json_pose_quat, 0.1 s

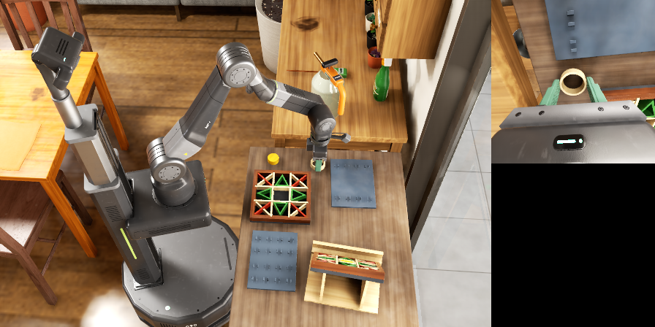R 587 -18 844, -1 0 -100, -27 -96 0, 52. Base. Camera 205 -1106 2343, 7 60 -79, 98 -18 -6
{"arm": {"position": [0.587, -0.018, 0.844], "rotation": [0.001, 0.991, -0.134, -0.003], "gripper": 0.052}, "base": [0.000, 0.000, 0.000]}

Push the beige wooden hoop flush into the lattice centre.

{"arm": {"position": [0.587, -0.019, 0.858], "rotation": [0.002, 0.991, -0.134, -0.003], "gripper": 0.042}}
